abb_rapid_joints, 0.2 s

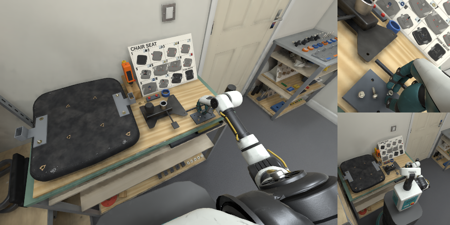R joints 9 34 94 45 -61 -16, 498 -390 39, 7 2 -100, 96 28 7, 13, tips 15 33 125, 24 61 126, 6 62 125, -10 41 66, -21 39 60. Torso joints 381. Base. Head -20 50. Camera 72 -31 677, 59 -22 -78, -34 -94 0
MoveAbsJ [8.9,34.5,93.7,45.4,-61.0,-16.1], vmax, fine, tool0;
g_MoveTo 13.2;
Set_thumb [14.9,33.0,124.7];
Set_index [23.6,60.7,125.6];
Set_middle [6.3,61.7,125.3];
Set_ring [-9.8,40.5,66.3];
Set_little [-21.3,39.0,59.7];
Set_torso [380.8];
Set_base [0.0,0.0,0.0];
Set_head [-19.9,50.0];

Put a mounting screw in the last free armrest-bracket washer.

MoveAbsJ [8.8,34.4,93.5,45.4,-60.9,-16.2], vmax, fine, tool0;
g_MoveTo 11.6;
Set_thumb [14.6,35.8,124.9];
Set_index [23.6,57.6,125.6];
Set_middle [6.3,59.1,125.3];
Set_ring [-9.8,40.7,66.4];
Set_little [-21.1,39.0,59.7];
